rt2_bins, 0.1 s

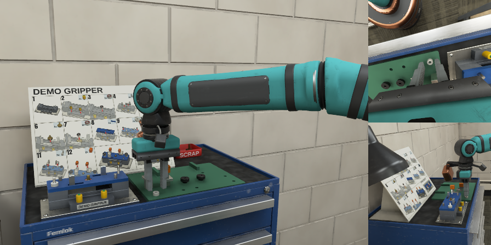R 513 205 29, 0 0 -100, 19 98 0, 27. Camera -133 594 323, 79 -58 -18, -59 -81 1

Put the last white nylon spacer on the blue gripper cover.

0 128 129 124 128 128 128 193
